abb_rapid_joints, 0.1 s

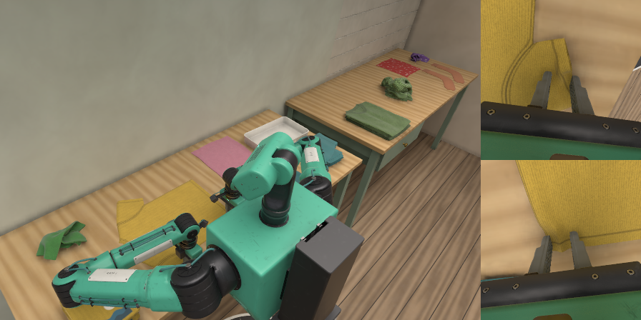R joints 70 53 -91 129 70 -85 -13, 412 -205 815, 0 0 -100, 100 1 0, 27. L joints 64 33 -90 134 65 -94 11, 336 82 814, 0 -1 -100, -100 -1 0, 27. Torso joints 592. Base. Camera -313 540 1946, 54 -57 -62, -69 -72 6
T_ROB_R: MoveAbsJ [69.8,53.3,-90.5,129.4,69.9,-84.9,-13.4], vmax, fine, tool0;
T_ROB_R: g_MoveTo 26.5;
T_ROB_L: MoveAbsJ [64.4,32.9,-90.4,134.2,64.6,-94.2,11.0], vmax, fine, tool0;
T_ROB_L: g_MoveTo 27.3;
Set_torso [591.9];
Set_base [0.0,0.0,0.0];

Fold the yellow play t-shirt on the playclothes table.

T_ROB_R: MoveAbsJ [69.9,53.2,-90.4,128.7,70.2,-84.8,-14.0], vmax, fine, tool0;
T_ROB_R: g_MoveTo 25.1;
T_ROB_L: MoveAbsJ [64.4,33.0,-90.5,133.7,64.3,-94.0,10.5], vmax, fine, tool0;
T_ROB_L: g_MoveTo 25.7;
Set_base [0.1,-0.1,0.0];
